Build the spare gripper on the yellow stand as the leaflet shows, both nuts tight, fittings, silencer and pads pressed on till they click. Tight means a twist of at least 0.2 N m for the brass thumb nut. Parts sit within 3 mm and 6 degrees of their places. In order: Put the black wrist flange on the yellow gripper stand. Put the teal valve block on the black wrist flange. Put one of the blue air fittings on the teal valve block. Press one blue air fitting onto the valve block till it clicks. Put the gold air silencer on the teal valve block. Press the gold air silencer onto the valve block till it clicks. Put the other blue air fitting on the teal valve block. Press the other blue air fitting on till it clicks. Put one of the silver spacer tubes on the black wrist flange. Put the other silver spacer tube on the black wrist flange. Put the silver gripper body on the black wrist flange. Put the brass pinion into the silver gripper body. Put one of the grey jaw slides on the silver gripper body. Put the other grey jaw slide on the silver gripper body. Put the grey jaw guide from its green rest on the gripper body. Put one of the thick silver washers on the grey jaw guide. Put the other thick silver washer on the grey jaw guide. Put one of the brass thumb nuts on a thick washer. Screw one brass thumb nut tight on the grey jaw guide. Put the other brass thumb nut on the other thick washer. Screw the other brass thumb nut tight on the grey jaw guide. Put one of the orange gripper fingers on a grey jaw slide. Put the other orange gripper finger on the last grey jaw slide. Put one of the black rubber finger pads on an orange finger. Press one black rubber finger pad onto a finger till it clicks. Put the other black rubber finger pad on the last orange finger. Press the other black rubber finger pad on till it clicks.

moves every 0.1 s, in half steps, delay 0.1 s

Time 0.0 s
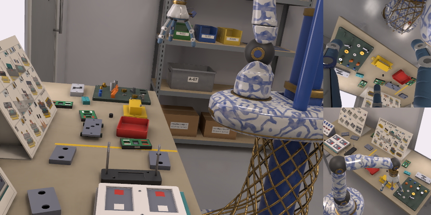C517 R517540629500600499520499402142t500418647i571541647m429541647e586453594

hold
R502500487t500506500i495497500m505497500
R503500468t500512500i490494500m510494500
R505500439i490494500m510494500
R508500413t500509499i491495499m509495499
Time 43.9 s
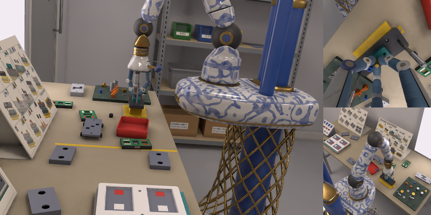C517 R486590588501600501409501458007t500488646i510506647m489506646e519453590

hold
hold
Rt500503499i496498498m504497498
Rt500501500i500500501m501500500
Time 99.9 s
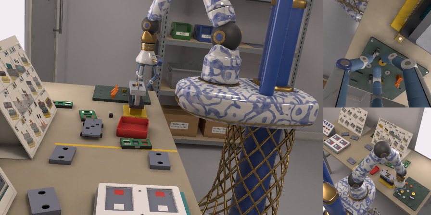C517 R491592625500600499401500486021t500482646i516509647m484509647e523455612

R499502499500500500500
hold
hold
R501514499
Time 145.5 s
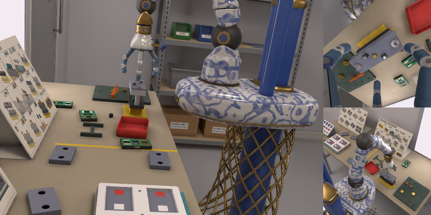C517 R486569592501600499418500443113t500435647i556533647m444532647e538445592

R491500604501474501500t500505500i491495500m510495500e493506541
R491500604501476501500t500507500i491495500m510494500e492508545
R490506603503476500500t500508500i491494500m510494500
R490518597503476500500t500508500i491494500m510494500
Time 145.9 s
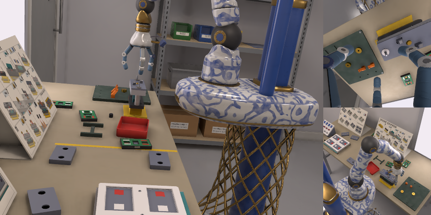C517 R483570615500600499430499428092t500442647i545527647m456526647e536447601

R492542585503478500500t500508500i490494500m510494500
R493568568503482500500t500508500i490494500m510494500
R496588541t500508500i489494500m511494500
R498592518501496501500t500510500i489494500m511494500
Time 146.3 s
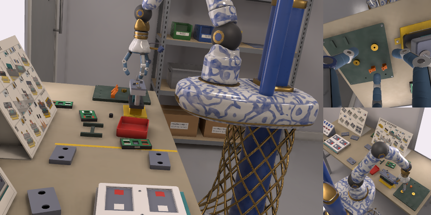C517 R482587630501600499440499420064t500453647i533519647m469518647e526455614

R498574504t500512500i489494500m510494500
R499548499t500512500i494497500m505497500
R500524497t500513499i494497499m504497499
Rt500504499i497498499
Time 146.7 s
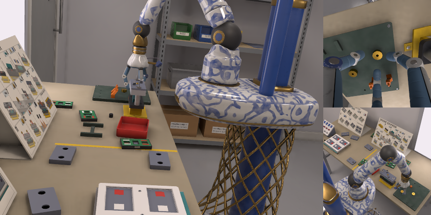C517 R482595630500600499441499419044t500466647i525515647m476514647e519461618

Rt500508497i486492495m513493495
Rt500502500i499499500m501500500
Rt500503501m499501501
R500502500t500502501
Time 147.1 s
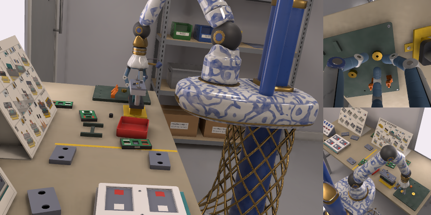C517 R482596630500600499441500419034t500472646i520512646m480512646e519461618

R500514500i498499499m501499499
R500526500t500512496i485491493m515491493
R499532499t500502500i501500500m499500500
R500530500t500500501i502501502m498501502
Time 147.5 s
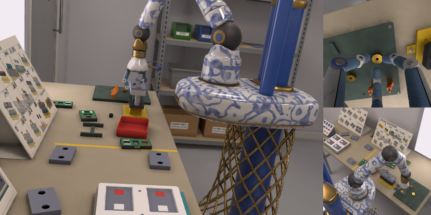C517 R482601630500600499441500419022t500478645i515508644m485509644e515464620

R500520500t500500502i502501504m498501504
R500510500t500503501i499499502m497502502
R500506500t500504500i496498500
R500502500t500505500i495497500
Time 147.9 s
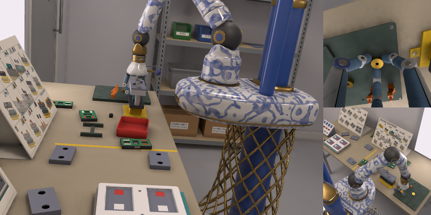C517 R482604630500600499441499419025t500480647i516509647m481511647e513466620

Rt500505500
Rt500501499i499499499m502499499
R500498500t500503498i495497497m507496498
R500484500t500506496i491494494m511494495
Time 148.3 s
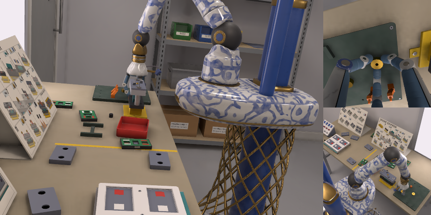C517 R482603630500600499441500419022t500481646i515509647m482510646e514466620

R500464500t500508496i489493494m511494495
R500436500t500507497i491495495m508496496
R500412500t500505498i493496497m505497498
R501402499500496500500t500506498i492495496m507496497
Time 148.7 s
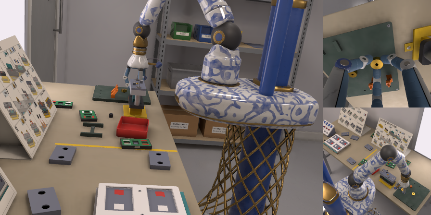C517 R482590630500600500441500419021t500482646i514508646m483510646e522458616

R502400496499490499500i491494495m508496496
R502408490499468499500t500508497i490493495m509495496
R501420483501444499500
R501448477501428499500
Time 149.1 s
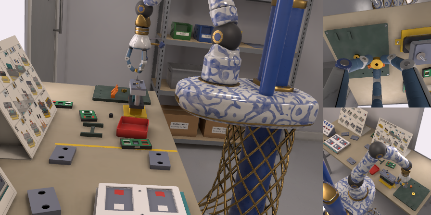C517 R482570628500600500462500408021t500482646i514508646m483509646e536449609

R501474475499418499500
R500492476499416499500
R503498476501416499500
R501500475501416499500
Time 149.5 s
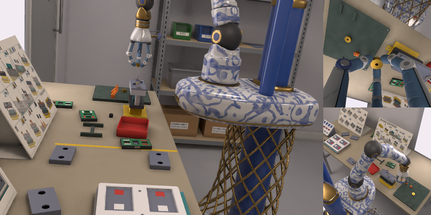C517 R482567621500600501533501405021t500482646i514508646m483509646e539447607

R501500475499418499500
R503502470499416499500
R503504465501418499500
R503506449501426499500
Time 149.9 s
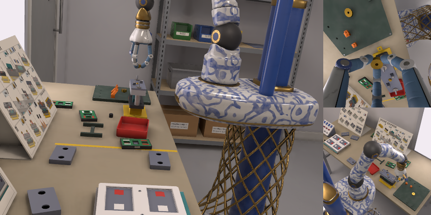C517 R483568614500600501582500443021t500482646i514508646m483509646e540447607

R503510441500440500500
R504512448499464501500
R502510460499484501500i491492494m509496496
R500506479t500506497i492493495m507497497
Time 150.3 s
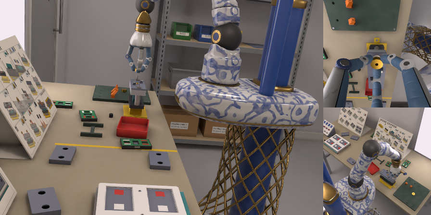C517 R484570604500600501593501464021t500482646i515508646m483510646e539447605

R499500493t500505498i494494496m505498498
hold
hold
R500506500m505497498
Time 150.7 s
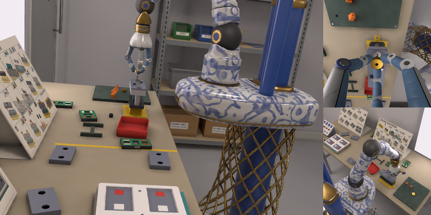C517 R484570603500600501593501464021t500481646i515507646m483510646e539447605

R501510501497500500500
R501510501
R501510501499500501500
R500508500
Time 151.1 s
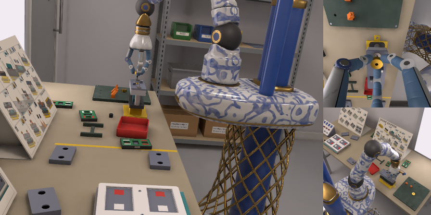C517 R484572603499600499593500464021t500481646i515507646m483510646e538448607

R500508500
R500506500
R500504500
hold
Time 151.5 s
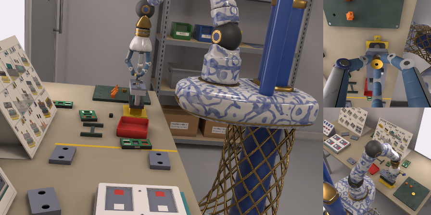C517 R484574603499600499593501464021t500481646i515507646m483510646e537448607

Ri493496496m504497498
hold
hold
R500504500
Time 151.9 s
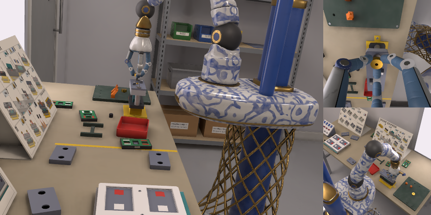C517 R484574603499600499593501464021t500481646i515508646m482510646e536448607

R500510500
R500510500
R500506500500504500500
R500502500500528500500
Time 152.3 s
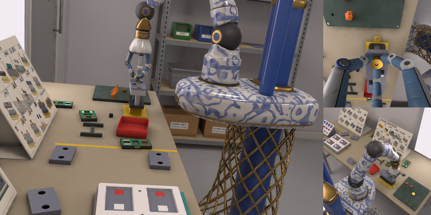C517 R484576603499600499592501460021t500481646i515507646m483510646e535449608

R500500500500556500500t501506497i493495497m504497499
R501500499500582500500
R501502499500602500500t501508497i491495496m505495498
R499502499500608500500i490494496m507495497
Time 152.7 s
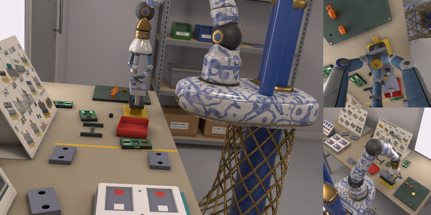C517 R484576603499600500547500412021t500481646i515507646m483509646e534448604

R499500499500610500500t501509496i490494495
R499500499500610500500t501509496
R500502500500608500500t501509496
R500500500500610500500t501508497m507495497
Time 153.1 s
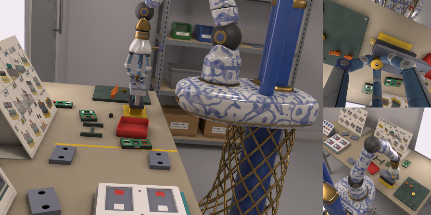C517 R484576603500600501476501403020t500482646i515507646m483510646e533447599

R499500499500610500500
R499502501500610500500
R499500501500610500500
R499500501500610500500
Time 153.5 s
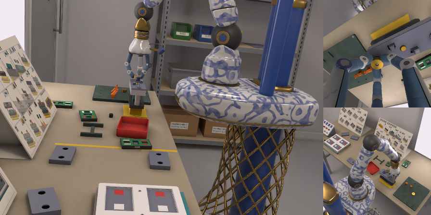C517 R484576603501600501411501454020t500482646i516507646m484510646e531447595

R499502501500608500500t501508496i489495495m506494497
R500500500500608500500
R500500500500610500500
R500502503500610500500
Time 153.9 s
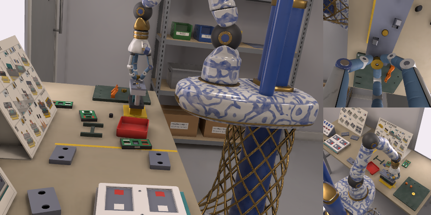C517 R484576603502600500411502545020t500482646i515507646m484510646e530448592

R500500503500610500500
R501500501500610500500
R501502501500610500500
R501500501500610500500
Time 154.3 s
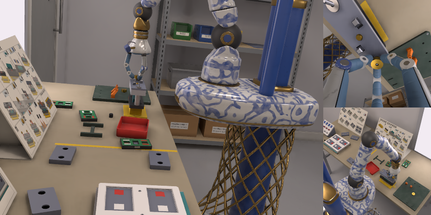C517 R484576604502600499465502594020t500482646i516507646m484509646e529448588

R501500501500610500500
R501502501500610500500
R503500500500610500500e499500490
R503500500500610500500
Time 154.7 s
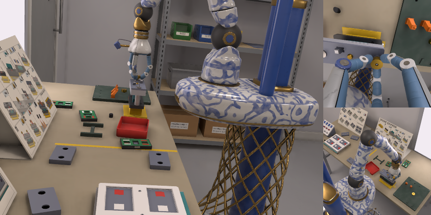C517 R484576604500600498556501583020t500481646i515507646m484509646e528448585

R503500500500606500500
R501500499500590500500
R501500499500570500500
R501500499500540500500
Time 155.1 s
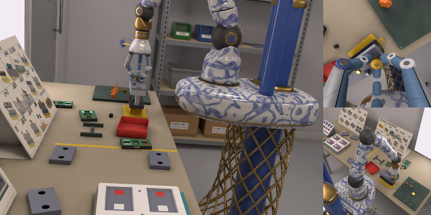C517 R484576604499600498593501538020t500481646i515507646m483509646e528448582

Rt501508497i489496495m506494497
hold
hold
Rt501504498i494498497m503497498
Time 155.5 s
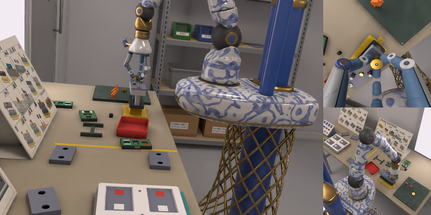C517 R484576604499600499594501533020t500481646i515507646m483509646e528448582

R500500500501494499500t500500499i500499500m500501500
R501500499501470499500t500499500i501500500m499501500
R501500499501442499500t500499500i502501500m499501500
R500500500501416499500t500498500i502501500m498501500
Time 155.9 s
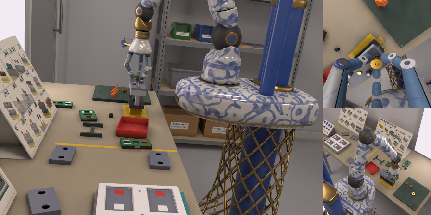C517 R484576604500600499585500553024t500480646i517508647m482509646e528448582

R499500499500398500500t500498500m498501500
R500500500500390500500
R500500500500390500500
R500500500500390500500i502501500
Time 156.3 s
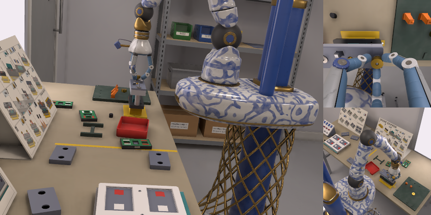C517 R484576604501600500519500598028t500478646i519509647m480510646e529448586

R500500500500388500500
R500500500500390500500
R500500500500390500500i501501500m500501500
R500498500499390499500t500499500i500502500
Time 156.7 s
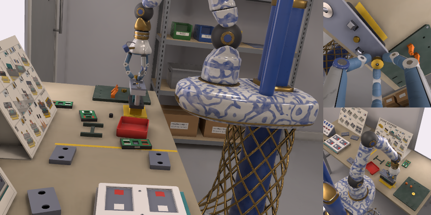C517 R484576604500600500438500578029t500478646i520510647m480510646e530447590

R500498500499390499500m499501500
R500500500500390500500
R500500500499390501500
R500500500500390500500
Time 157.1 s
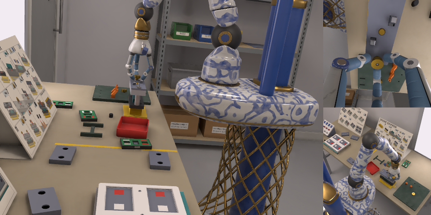C517 R484576603500600499400500505031t500477646i520512647m480511646e531447593

R500500500500390500500
R500500500500390500500
R501500501500388500500
R501500501500390500500
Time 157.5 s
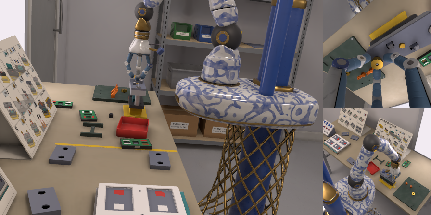C517 R484576603500600499431500428031t500477646i520512647m479511646e532447597

R500500500500390500500e504504526
R500500500500390500500
R500500500500390500500
R500498500500390500500
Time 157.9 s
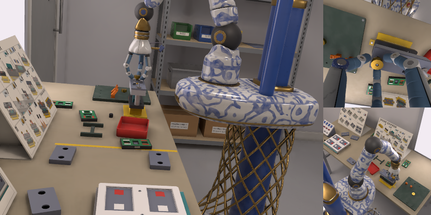C517 R484576603501600499520499402031t500477646i520512647m479511646e533448602

R500498500500388500500
R500500500500388500500
R500500500500394500500t500502500i498498500m502499500
R500500500500408500500t500504500i496497500m504498500
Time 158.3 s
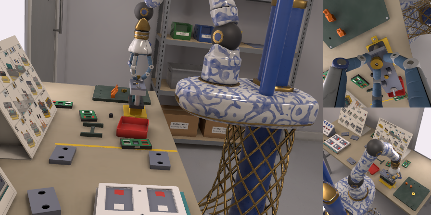C517 R484576603501600499586499448029t500478646i519511647m480511646e534449607

R500500500500430500500
R500500500500464500500t500504500i495498500m504498500
Rt500499500i495498500m504498500
Rt500499500i499499499m501500500
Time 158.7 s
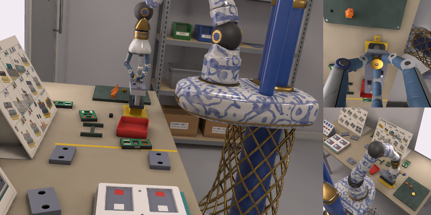C517 R484576603501600499595499470023t500480647i516509647m483510647e534450609

R500500500500506500500t500503498i495497497m505498497
R500500500500528500500t500508497i491495495m509495495
R500500500500556500500t500509496i489494494m511494494
R500500500500582500500t500508497m510494495
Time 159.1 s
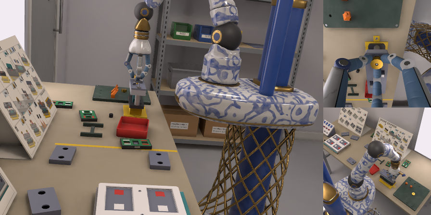C517 R484576603501600499586499450021t500481646i515508646m484509646e534449608

R500500500500600500500i489495494
R500498500500608500500i489495495
R500498500500612500500
R500500500500612500500
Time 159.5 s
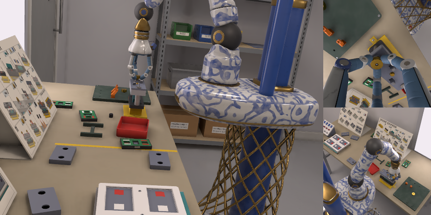C517 R484576603501600499512499401020t500481646i515508646m484509646e533448603

R501498501500612500500
R501498501500610500500
R500500500501612499500
R500500500501612499500
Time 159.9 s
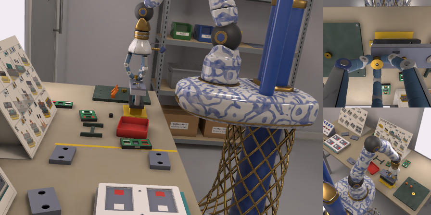C517 R484576603501600499441500419020t500482646i515509646m484510646e532448598

R501498501500610500500
R501498501500610500500
R501500501500612500500
R500500500500610500500
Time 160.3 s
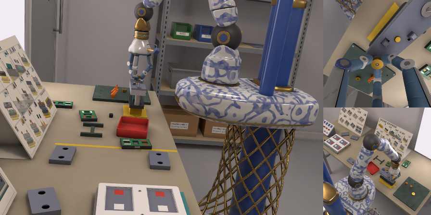C517 R484576604501600500400501502020t500482646i515509646m484510646e531447594

R500500500500612500500
R500500500500610500500
R501498501500610500500i488495494
R501498501500610500500
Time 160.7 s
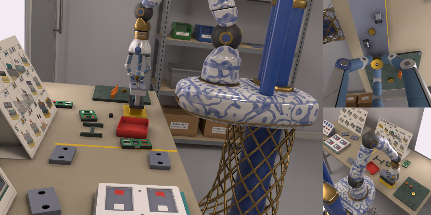C517 R484576604501600499428501570020t500482646i515508646m484510646e530447590

R501500499500610500500
R501500499500612500500
R500500500500612500500
R500500500500610500500
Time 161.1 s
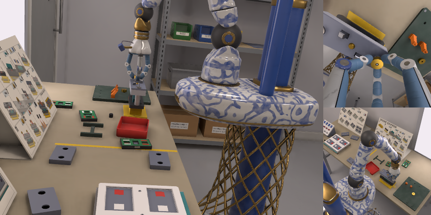C517 R484576604500600499505501600020t500482646i515509646m484510646e528448586

R501498499500612500500
R501498499500612500500e498502486
R500500500501608499500
R500500500501592499500
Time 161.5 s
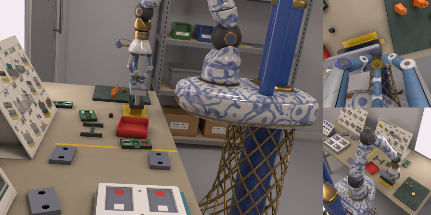C517 R484576604501600500583500555020t500481646i515509646m484509646e527448582

R500498500500568500500
R500498500500540500500
hold
hold
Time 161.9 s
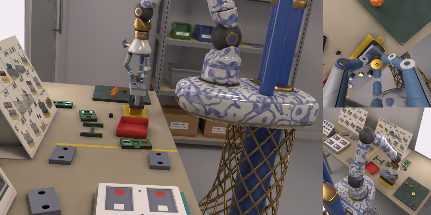C517 R484576604501600500595499533020t500481646i515509646m484509646e527449580

hold
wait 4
Rt500503499i494498497m505497498
R500498500500494500500t500499500i499500500m501500500
R500498500500472500500i501500500m499500500
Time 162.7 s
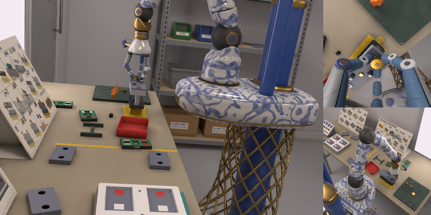C517 R484576604501600500594499535022t500481646i516509646m484510646e527449580

R500498500500444500500t500498500i501501500m499501500
R500498500500416500500t500498500i502500500m498501500
R500500500500398500500t500498500
R500500500500392500500t500499500
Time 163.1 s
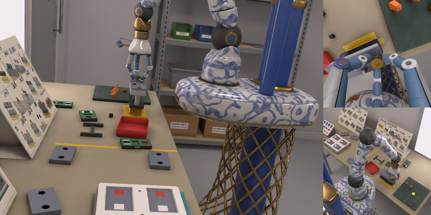C517 R484576604501600500558500582026t500479646i518510647m482511646e528448583

R500500500499390501500i502501500
R500500500499390501500t500499500m499501500
R500500500500390500500
R500498500500392500500
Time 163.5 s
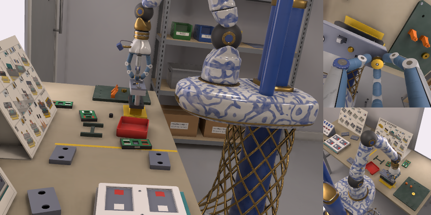C517 R484576604500600500477500597029t500478646i519511647m481511646e529448588

R500498500500388500500m499500500
R501500501500388500500m499500500
R500500500500390500500t500499501
R500500500500390500500
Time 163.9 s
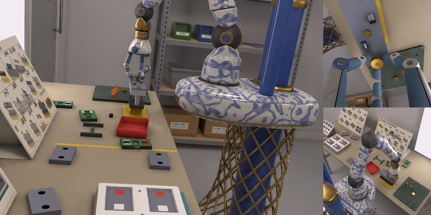C517 R484576603500600500407500537030t500477646i520511647m480511647e530447591

R500500500500390500500
R500500500500390500500
R500500500500390500500
R500500500501388499500
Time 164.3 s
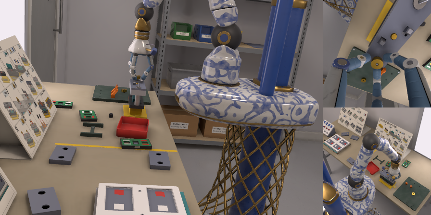C517 R484576603500600499411500454031t500476647i520511647m480511647e531447595

R500498500501390499500
R500498500499390499500e507502526
R500500500499390499500
R499500501500390500500
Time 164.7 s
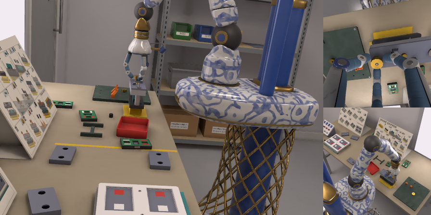C517 R484576603501600499476500403031t500476647i520511647m480511647e532448600

R500500500500390500500
R500500500500390500500
R500500500499390501500
R500500500499390501500
